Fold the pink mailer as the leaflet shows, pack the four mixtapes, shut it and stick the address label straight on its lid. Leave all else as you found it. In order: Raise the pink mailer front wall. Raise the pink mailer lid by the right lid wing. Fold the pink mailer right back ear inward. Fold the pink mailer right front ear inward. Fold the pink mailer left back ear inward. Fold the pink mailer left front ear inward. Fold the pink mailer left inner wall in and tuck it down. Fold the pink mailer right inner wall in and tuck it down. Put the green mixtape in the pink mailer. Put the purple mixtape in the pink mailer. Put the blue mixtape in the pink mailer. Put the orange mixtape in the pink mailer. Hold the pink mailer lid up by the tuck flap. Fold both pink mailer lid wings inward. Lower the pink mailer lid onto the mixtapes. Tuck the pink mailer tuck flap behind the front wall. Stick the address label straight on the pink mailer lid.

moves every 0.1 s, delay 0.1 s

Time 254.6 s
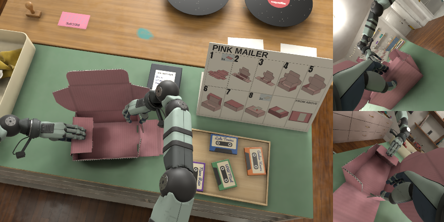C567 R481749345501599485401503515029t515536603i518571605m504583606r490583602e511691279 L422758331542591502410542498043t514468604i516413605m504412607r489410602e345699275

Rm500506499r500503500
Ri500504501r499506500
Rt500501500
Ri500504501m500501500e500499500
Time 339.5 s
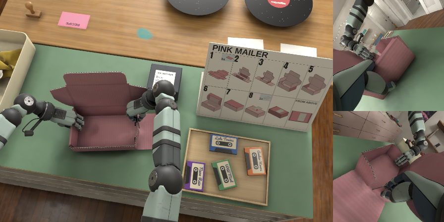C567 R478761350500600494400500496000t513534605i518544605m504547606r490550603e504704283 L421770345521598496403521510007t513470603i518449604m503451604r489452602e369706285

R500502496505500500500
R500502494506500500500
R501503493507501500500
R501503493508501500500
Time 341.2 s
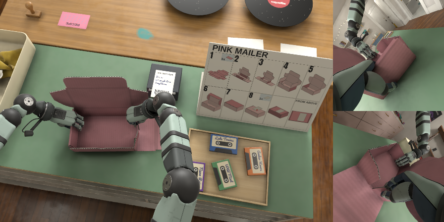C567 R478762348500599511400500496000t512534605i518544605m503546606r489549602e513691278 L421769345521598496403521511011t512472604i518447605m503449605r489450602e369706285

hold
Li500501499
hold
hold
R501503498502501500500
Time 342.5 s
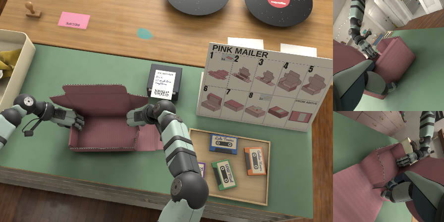C567 R479763347499597523400500497000t512534605i518544605m503546606r490549602e518688275 L421769345521598496403521511011t512472604i518448605m503449604r489450602e369707285

Lm501502499
hold
Li500499501m500499501r500501500
Lt500497501i500498501r500505500
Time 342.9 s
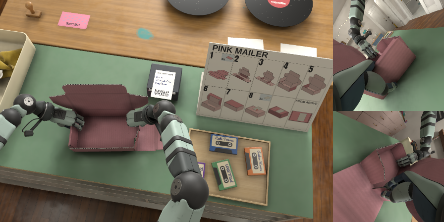C567 R479763347500597523400500496000t512534605i518544605m502546605r490549602e518687275 L421769345521598496403521511011t512472604i518447605m504449604r489450602e369706285

Lm500499501
Lt500496500m500499500r500500499
Lt501497498i500503499m500501499r501502499
Lt501492497i499506499m500503499r501503499
Lt501488496i499508498m500504499r501503499
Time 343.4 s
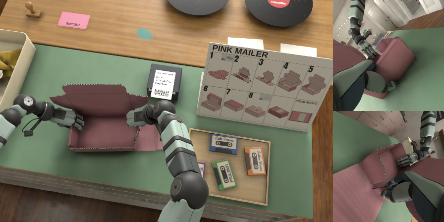C567 R479763347500597523400501496000t512534605i518544605m502546605r490549602e518687275 L421769345521598496403521511010t513470604i518447605m503448605r489450603e369706285

Rt503511496i500496499m501493497r500499500 Lt501489496r500503499
Rt501504499i500499500m501497499 Lt501489496m500503499
Rt500499500i500501500m500501500r500501500 Lt501489496
hold
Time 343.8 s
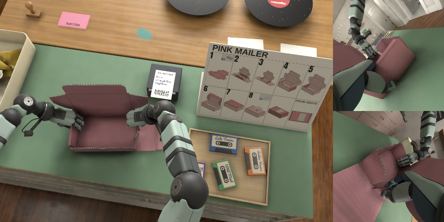C567 R479763347500597523400501496000t512533605i518544605m502547606r489550602e518687275 L421770345520598496403521510006t513469604i517450605m503451604r489452602e369706285

Rt500499500m500501500r500501500
Ri500501500m500501500r500501500
Rt501498500i500503500m500503500r500503500
Rt501493499i500507500m500506499r500506500
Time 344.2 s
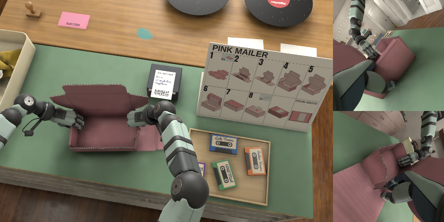C567 R479764347500597523400501497003t511531605i518545605m502548606r489551602e518688275 L421770345520598496403521511006t513469604i517450605m503451604r489452602e369706285

Rt501490499i500510500m500508499r500509500
Rt501489500i500512501m501510500r500510500
Rt500489500i500513500m501510500r500511500
Ri500508500
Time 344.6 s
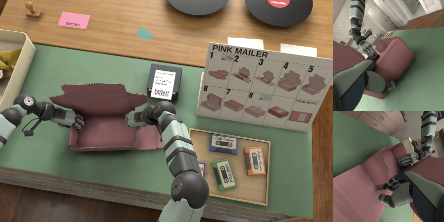C567 R479764347500597523400501497024t512521604i518557605m503558605r489561602e518688275 L421770345520598496403521511006t513469604i517450605m503451604r489453602e369706285

Rr500504500
Rr500500501
Rr500498500
Rr500497500
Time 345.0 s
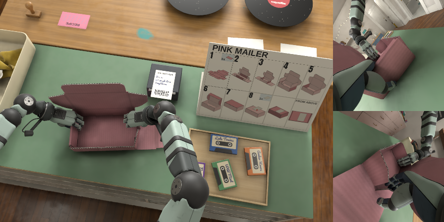C567 R479764347500597523400501497035t512516604i518563605m503563605r489566603e518688275 L421770345520598496403521510005t513469604i517450605m503451604r489453602e369706285

hold
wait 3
R500500500
R500500501
hold
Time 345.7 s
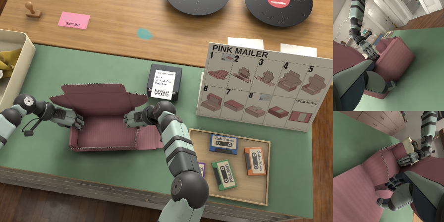C567 R479765347500597523400501497035t512515604i518563605m503563605r489564602e518688275 L421770345520598496403521510005t513469604i517450605m503451604r489453602e369706285

hold
hold
R499497491497503501500
R498495483494506501500 Lt500490497m500503499
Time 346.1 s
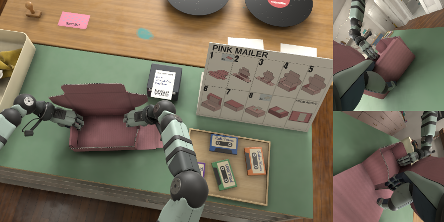C567 R479764346500598521400500498035t512515604i518563605m503563605r489564602e518688275 L421770345520598496403521511005t513469604i517450605m503451604r489453602e369706285

R498493481493507501500
R498493481493507501500
R498494481493507501500
R499495482493507500500
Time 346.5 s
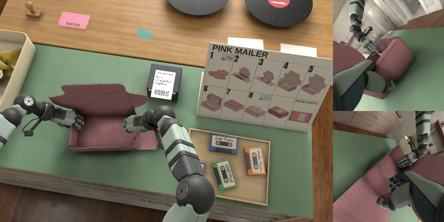C567 R478762338500599511400499509035t512515604i518563605m503563605r489564602e522683271 L421770345520598496403521510005t512469604i517450605m503451605r489453602e369706285

R499496488
hold
hold
R500500499
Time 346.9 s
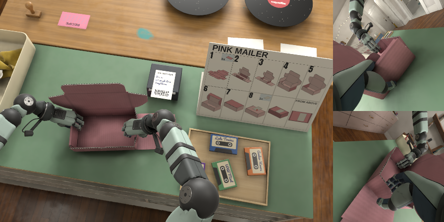C567 R478761335500600507401500513035t512515604i518563605m503563605r489564602e522681270 L421770345520598496403521511005t512469604i517450605m503451605r489453602e369706285

Rt501501500i500499500m500499500r500498500
Rt501505500i500496500m500496500r500495500
Rr500495500
Rt500504500i500496500m500496500r500495500
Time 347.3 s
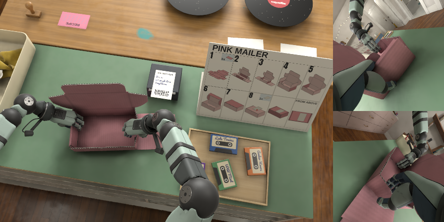C567 R478761335500600507401500513029t513519604i518560605m503560605r489560602e522681270 L421770345520598496403521511005t512469604i517450605m503451605r489453602e369706285

Rt500504500i500496500m500496500r500495500
Ri500496500m500496500r500495500
Rt500504500i500496500m500496500r500495500
Rt500504500i500496500m500496500r500495500
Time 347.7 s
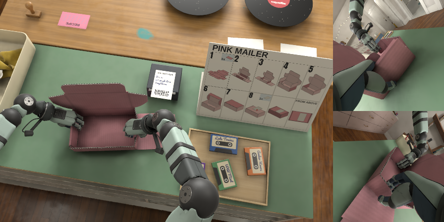C567 R478761335500600507401500513020t513522604i518555605m503556605r489554602e522681270 L421770345520598496403521511005t512469604i517450605m503451605r489453602e369706285

Rt500504500i500496500m500496500r500495500
Rt500504500i500496500m500496500r500495500
Rt500504500i500496500m500496500r500495500
Rt500504500i500496500m500496500r500495500 Li501504499m500504498
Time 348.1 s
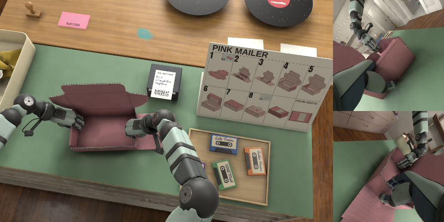C567 R478761335500600507401500513011t513527604i518550605m503551605r489548602e522681270 L421770345520598496403521511005t512469604i517450605m503451605r489453602e369706285

Rt500504500i500496500m500495500r500494500
Rt500504500i500496500m500495500
Rt499504500i500496500m500495500
Rt499505500i500495500m500495500
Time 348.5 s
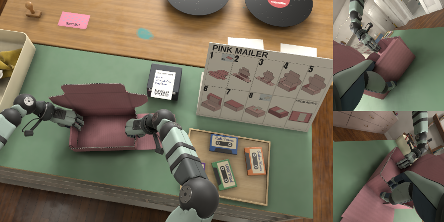C567 R478761335500600507401500512002t513531605i518546605m503545605r489543603e522681270 L421770345520598496403521510005t512469604i518450605m503452604r489453602e369706285

Rt500503499i500499500m500500499r500498500
Rt501508497i500497498m500499499
Rt501513495i499495497m500498498
Rt501514494i499494497m500497498r501497499
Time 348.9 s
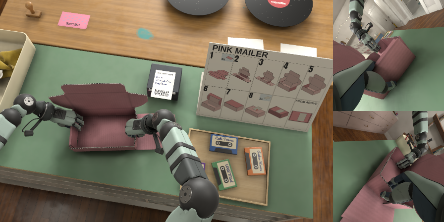C567 R478761335500600507401500512000t513533604i518544605m503545605r489542603e522681270 L421770345520598496403521510005t512469604i518450605m503452604r489453602e369706285

Rt501514495i499492497m501495498r501496498
R500499499499500500500
R499499500498500500500t501514494
R499500501496500500500t501515494
R499501502494501500500r500498499
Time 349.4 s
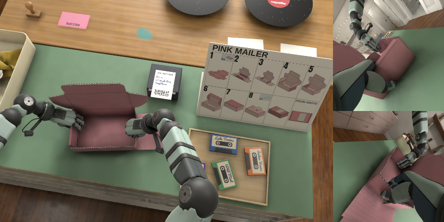C567 R478761336500600505401500512000t513533604i517544605m504544605r490540602e521682271 L421770345520598496403521510005t512469604i518450605m503452604r489453602e369706285

R500502503493501500500t501517493i500491496
R500503503493500500500t502518492m500495497
R500503503492500500500
R499504503492500500500i498491496
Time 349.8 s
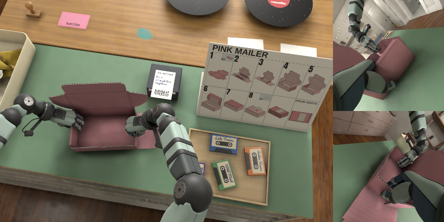C567 R478762337500600495401501513000t513533604i519544605m504544604r489539602e518686274 L421770345520598496403521510005t512469604i518450605m503452604r489453602e369706285

R499505502492500500500
R500505502493500499500
R500505501494500499500
R500505500
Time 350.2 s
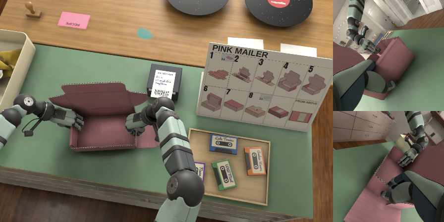C567 R478763338500599484401502512000t514533604i517544605m504545604r489539601e514691278 L421769345520598496403520510006t513469604i518450605m503452604r490453602e369706285

R500505499499501500500
hold
hold
Lt498491497
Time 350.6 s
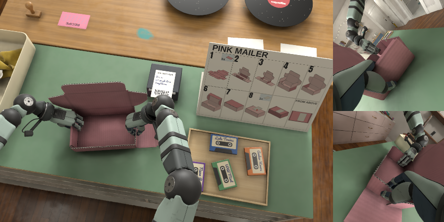C567 R478763338500599483401502512000t514533604i517543605m504545604r489539601e514691278 L421769345520598496403521510006t512470604i517450605m504452604r490453602e369706285

Lt499493497i499503499m501502498
Lt499494498i499502499m501502499
Lt499494498m500501499
Lm500501500
Rt500518492m500494498 Lt499495499i500501500
Rt501522490i500489495m500493497 Lm500501500
Rt503531482i499483491m500490495r501498500
R500506499t504532481i499482490m500489495r501498499
R500507498t504532480
R500508498r500499499
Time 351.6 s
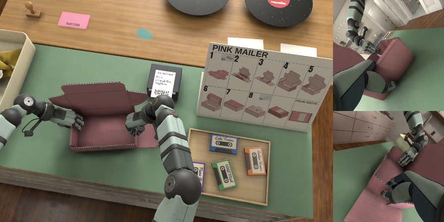C567 R478763338500599483401502513000t513534604i518543604m501545605r490538602e514691278 L421770345520598496403521510007t512470605i517449605m503452604r490453602e369707285

hold
R500506497
Rt504531481m504488493r501498499 Lm500501500
hold
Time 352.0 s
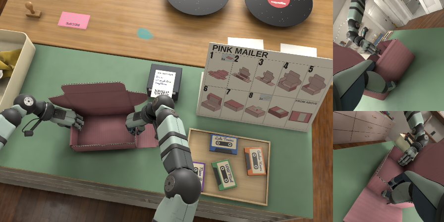C567 R478764339500599483401502513000t513535603i517543604m501545605r490538601e514692278 L421770345520598496403521510007t512470604i517449605m503452604r490453602e369706285

Lt500493497m500501499
Lt500489496i500504499m500502499
Lt500488496
L500499498i500505498m500503499
Lr500501499
Rm503487493r500499500
Li500504499
Rt502524488i499486493m502490495
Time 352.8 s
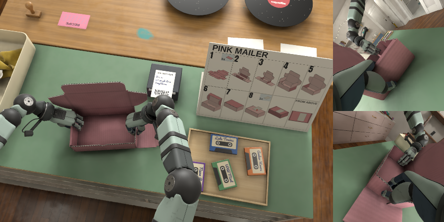C567 R478764339500599483401502513000t513535603i517543605m506545605r490539602e514692278 L421770345520598496403521510005t512469604i518450605m503452604r489453601e369706285

R500503496t500509497i500495498m497496498r500500499
R501502496t500499500i500501500m496500500
Rm497501500r500501500
Rt500499500i500501500r500502500
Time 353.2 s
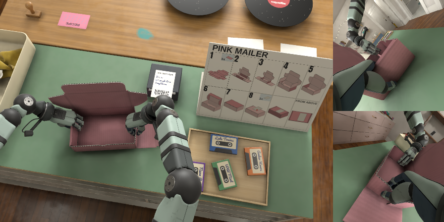C567 R478764338500598483401502513001t513532604i518545605m502546605r490539601e514691278 L421770345520598496403521510005t512469604i518450605m503452604r489453601e369706285

R500501498m499501500
Rt500498500i500503500m499503500r500504501
Rt500493500i500507500m499508500r499510501
Rt500489500i500511500m501510500r500515501
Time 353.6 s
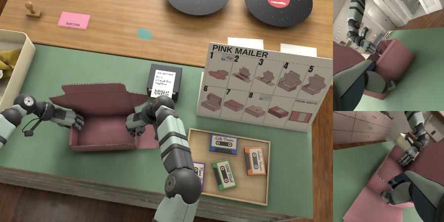C567 R478764338500598482401503513006t513530604i518548605m501550605r489543602e514691278 L421770345520598496403521511005t512469604i518450605m503452604r489453601e369706285

Rt500488500i500512500m501511500r500515500
Rt500490500i500510500m502509500r500514500
Rr500509500
hold
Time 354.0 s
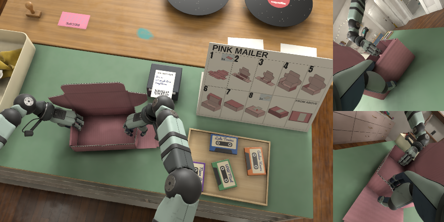C567 R478764338500598482401503513031t512518604i518561605m503562605r489561602e514691278 L421770345520598496403521511005t512469604i518450605m503452604r489453601e369706285

hold
R500490498503498500500t500499501
R499481497506497500500
R498477496508497500500
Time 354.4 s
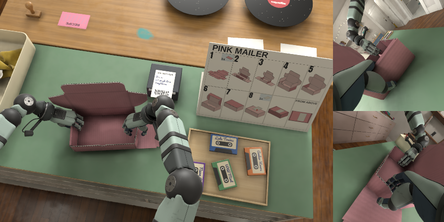C567 R478761338501599487401502510033t512516605i518562605m503562605r489562602e515688276 L421770345520598496403521511005t512469604i518450605m503452604r489453601e369706285

R498478496508497501500
R498477497508496501500
R498479498508497500500
R498486498505498500500
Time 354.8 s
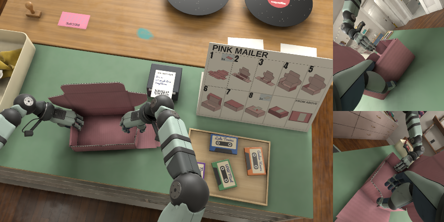C567 R477752337500600499400500506033t512516605i518562605m503562605r489562602e517680272 L421770345520598496403521510005t512469604i518450605m503452604r489453601e369706285

hold
hold
hold
R489497496500499500500t500505500i500498501m500496500r500497500
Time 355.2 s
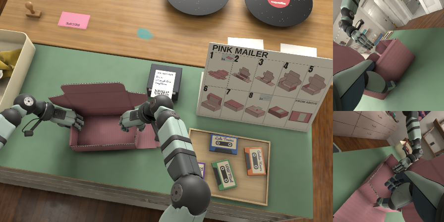C567 R477750337500600500400500505033t512516605i518562605m503562605r489562602e518679271 L421770345520598496403521510005t512469604i518450605m503452604r489453601e369706285

R476494493t500506500i500496501m500495500r500496500
R462492492500498500500t500506500i500496500m500495500r500496500
R453491492500497500500t500506500i500494500m500495500r500496500 Lm501504498
R451494491500496500500t500505500i500494500m500495500r500496500
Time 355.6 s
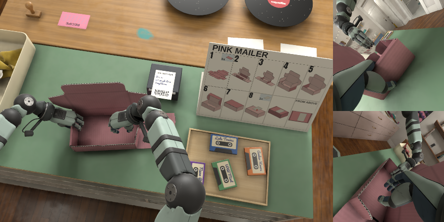C567 R462748335500600500400500502022t513523605i518557605m503557605r489558602e512677272 L421770345520598496403521511005t512469604i518450605m503452604r489453601e369706285

R451498491500496500500t500505500i500495500m500495500r500496500
R452500491t500505500i500494500m500495500r500496500
R452500491t500506500i500494500m500495500r500496500
R451501492t500506500i500494500m500495500r500496500e473509509
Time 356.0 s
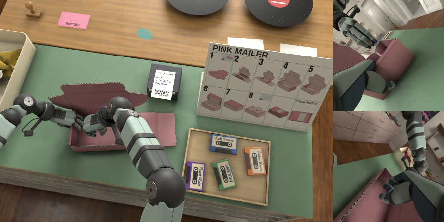C567 R441747332501600500400501499009t513529605i518550606m503551605r489553602e501676275 L421770345520598496403521511005t512469604i518450605m504452604r489453601e369706285

R452503494t500506500i500493500m500495500r500496500
R461506496t500506500i500493500m500495500r500496500
R472507497m500494500r500496500
R486505498t500507498i499494498m501498499r500494500
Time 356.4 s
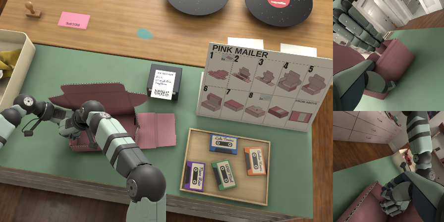C567 R424750330501600499400501499000t512534605i518543606m503544606r489548602e491680278 L421770345521598496403521511005t512469604i518450605m504452604r489453601e369706285

R496502498t501511496i499494498m501497499r500494500
Rt502514494i499493497m501497498
Rt504524489i499487494m500493497
Rt505529484i498482491m500492496
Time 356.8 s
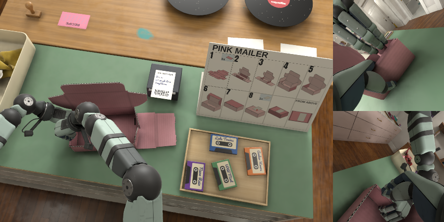C567 R423750330500600500400500499000t511538604i517543606m504543605r489542602e490680278 L421770345521598496403521511005t512469604i518450605m504452604r489453601e369706285

Rt507534478i498478488m501490494
R501499499t506526485i498482491m501492496
R502499499t505520488i498487493m502493496
Rt505518489i498486493m502494497
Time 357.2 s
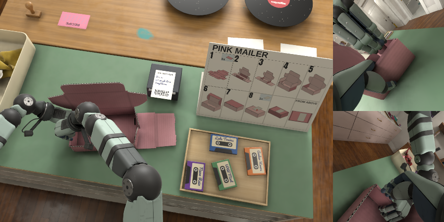C567 R423750330500600500400500499000t511547601i518538604m502541604r489542602e490680278 L421770345521598496403521510005t512469604i518450605m504452604r489453601e369706285

Rt505520487i498486492m502493496
Rt505521487i498485492
Rt505519488i498485492
Rt505521485i498484491m501492495
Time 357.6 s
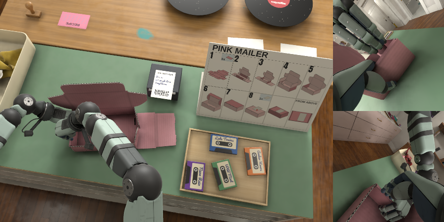C567 R424750330500600500400500499000t511548600i518539604m503541604r489542602e490680278 L421770345521598496403521510005t512469604i518450605m504452604r489453601e369706285

Rt505520487i498484492m501492496
hold
Rt505519488i498485492
Rt503506497i499493496m500497498
Rt502505498i499494497
Rt505520487i498485492m500492495
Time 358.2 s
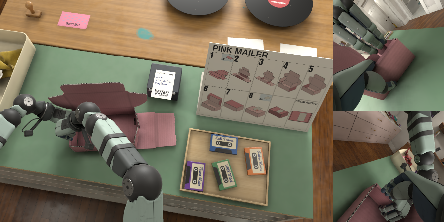C567 R424750330500600500400500499000t512547600i518539604m503541605r489542602e490680278 L421770345521598496403521511005t512469604i518450605m504452604r489453601e369706285

Rt505523484i497483491m501491495
Rt505519488i498485492m502493496
Rt505513493i499489495m502495498
Rt505513492i499489494m502495497
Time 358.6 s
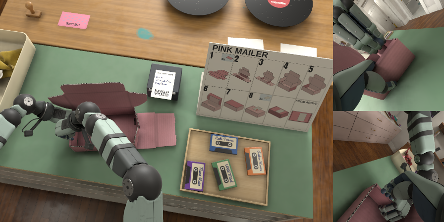C567 R424750330500600500400500499000t511550599i517537604m503541604r489542602e490680278 L421770345521598496403521511005t512469604i518450605m504452604r489453601e369706285

Rt504514491i499488493m500494496
Rt503507496i499492496m501496498
Rt505516489i499487493m501493496
Rt506517488i499486492
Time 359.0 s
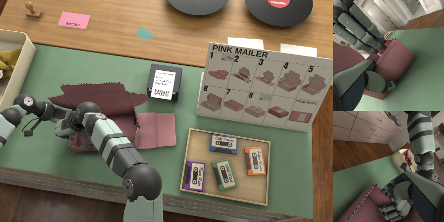C567 R424750330500600500400500499000t511550599i517538603m503541604r489542602e490680278 L421770345521598496403521511005t512469604i518450605m504452604r489453601e369706285

Rt505519487m501492495
Rt506520486i498484491m501491495
R500500498
R498500498
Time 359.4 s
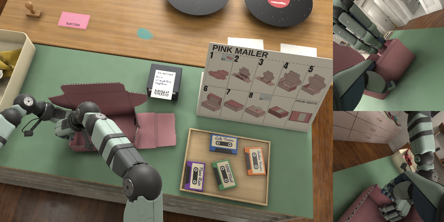C567 R423750330500600500400500499000t511552598i517536603m502539603r489542602e490680278 L421770345521598496403521511005t512469604i518450605m504452604r489453601e369706285

R496502498500501500500t505508496i499492496m502497499
R496504499t504506497i499492496m501499500
R497506499500501500500i499492496
R499507499t503506497
